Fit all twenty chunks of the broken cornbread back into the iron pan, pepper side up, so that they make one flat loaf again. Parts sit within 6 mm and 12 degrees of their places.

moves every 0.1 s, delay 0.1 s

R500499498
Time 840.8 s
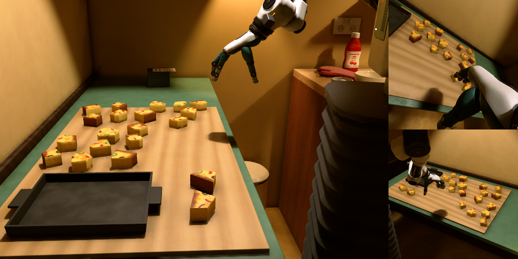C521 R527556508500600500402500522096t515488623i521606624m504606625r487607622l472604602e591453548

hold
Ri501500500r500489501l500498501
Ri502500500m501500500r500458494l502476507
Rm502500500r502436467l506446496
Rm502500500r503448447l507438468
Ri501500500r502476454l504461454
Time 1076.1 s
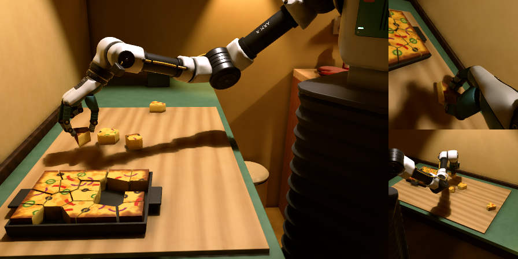C521 R421584469500600501413500450033t515522624i523570625m506570625r490543556l478542551e517549511

B495482578
B496483575
B496483571
B496484568
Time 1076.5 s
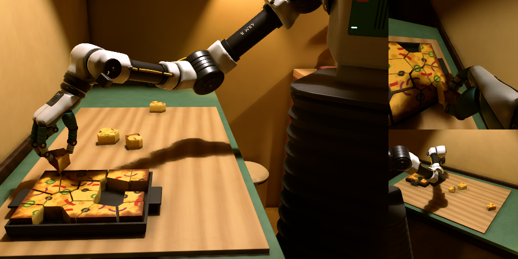C521 R420584429500600501429500430033t515522624i523570625m506570625r490543556l478542551e501549492

R501498500499500500500 B496485564
B496486558
B496488552
B497489547
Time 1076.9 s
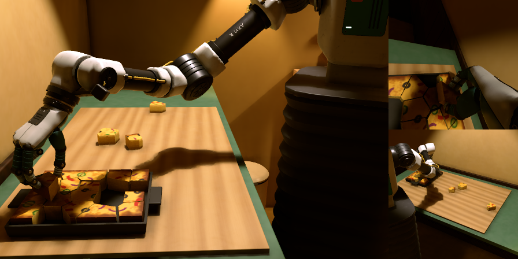C521 R426584402500600500443500418033t515522624i523570625m506570625r490543556l478542551e494549479

B497491541
B497492535
B498493529
B499495522
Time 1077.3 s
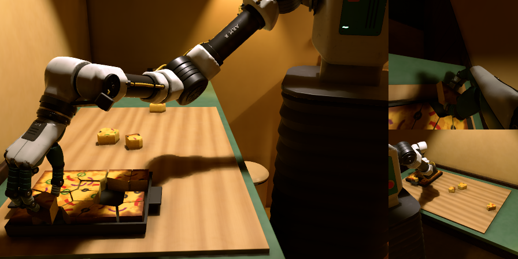C521 R431584387500600500451500413033t515522624i523570625m506570625r490543556l478542551e492549471

B499497515
B499498508
hold
hold
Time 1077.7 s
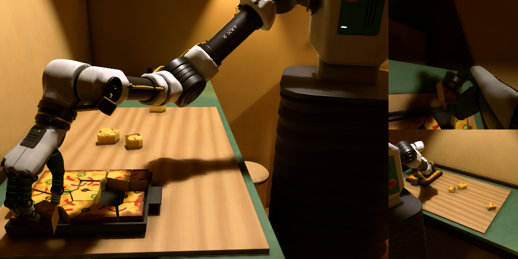C521 R433584381500600500455500411033t515522624i523570625m506570625r490543556l478542551e490549467

hold
hold
R501498502500496500500
R501498503500490500500
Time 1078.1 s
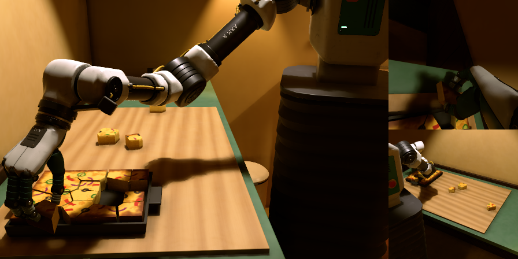C521 R433584381500600500455500411033t515522624i523570625m506570625r490543556l478542551e490549467

R501498506500483500500
R502498508500476500500
R502497509500473500500
R502497508499473500500
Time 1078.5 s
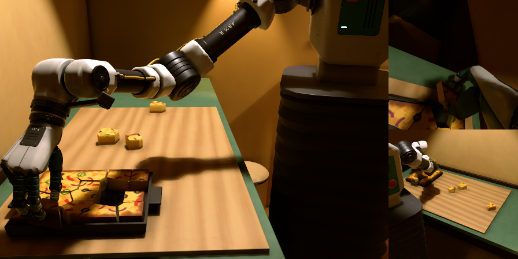C521 R433585385500600501487501401033t515522624i523570625m506570625r490543556l478542551e486544469

R502497505499479500500
R502498504500487500500t501509499m500494498
R502498502500494500500
R501498501500498500500
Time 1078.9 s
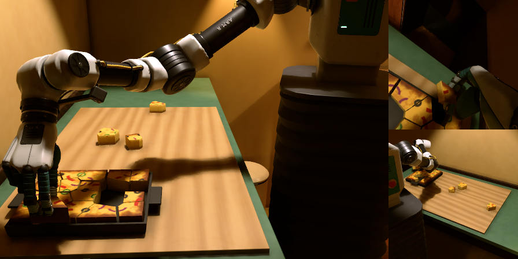C521 R433584386500600500508500400033t515522624i523570625m506570625r490543556l478542551e484542468

R501498501
hold
hold
hold
R502498501
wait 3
